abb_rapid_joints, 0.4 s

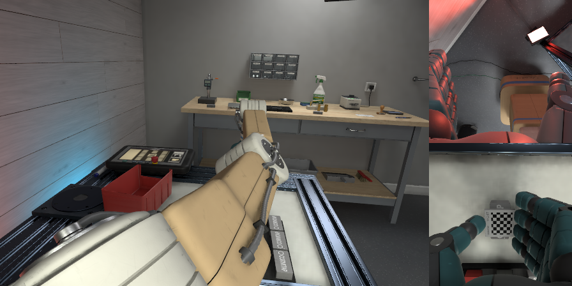R joints 51 70 28 -136 94 -87, 493 -805 884, 8 -10 -99, -71 -71 1, 46, tips 0 -38 180, 43 33 183, 14 33 183, -14 33 183, -43 33 183. L joints 50 14 64 16 -110 99, 653 241 746, 0 0 -100, 0 -100 0, 156, tips 0 97 180, 43 -93 183, 14 -93 183, -14 -93 183, -43 -93 183. Torso joints 399. Camera -61 -206 1292, 74 -61 -30, -63 -78 4
T_ROB_R: MoveAbsJ [50.8,69.7,28.5,-136.0,93.5,-87.1], vmax, fine, tool0;
T_ROB_R: g_MoveTo 45.7;
T_ROB_R: Set_thumb [0.0,-38.5,180.1];
T_ROB_R: Set_index [42.7,33.1,183.2];
T_ROB_R: Set_middle [14.2,33.1,183.2];
T_ROB_R: Set_ring [-14.2,33.1,183.2];
T_ROB_R: Set_little [-42.7,33.0,183.2];
T_ROB_L: MoveAbsJ [50.2,14.5,64.5,16.3,-109.6,98.8], vmax, fine, tool0;
T_ROB_L: g_MoveTo 156.4;
T_ROB_L: Set_thumb [0.0,96.6,180.2];
T_ROB_L: Set_index [42.7,-93.4,183.4];
T_ROB_L: Set_middle [14.2,-93.4,183.4];
T_ROB_L: Set_ring [-14.2,-93.4,183.4];
T_ROB_L: Set_little [-42.7,-93.4,183.4];
Set_torso [399.3];

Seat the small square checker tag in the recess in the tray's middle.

T_ROB_R: g_MoveTo 30.7;
T_ROB_R: Set_thumb [0.0,-32.7,178.7];
T_ROB_R: Set_index [42.7,30.8,182.4];
T_ROB_R: Set_middle [14.2,29.3,182.4];
T_ROB_R: Set_ring [-14.2,29.3,182.4];
T_ROB_R: Set_little [-42.7,30.8,182.4];
